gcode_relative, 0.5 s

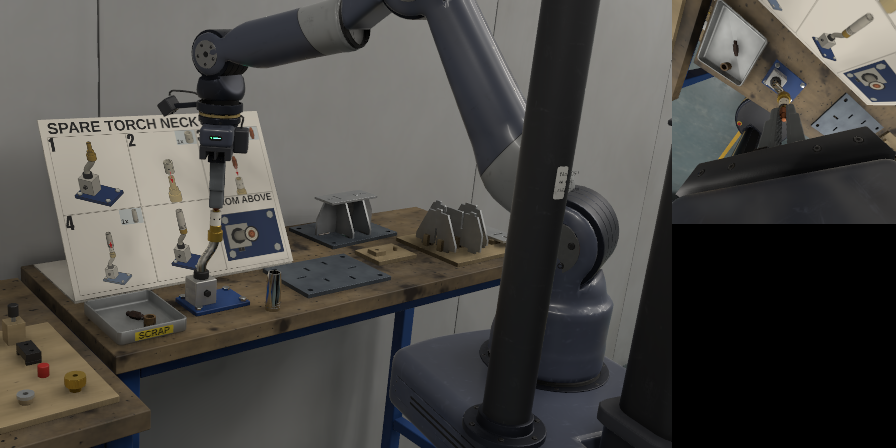R 500 308 177, 0 0 -100, 93 -38 0, 10. Base. Camera -654 675 513, 86 -43 -29, -43 -90 8

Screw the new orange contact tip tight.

G91 G1 X0.5 Y-0.2 Z-0.3 A-0.1 B-0.1 C-57.7 S0.0
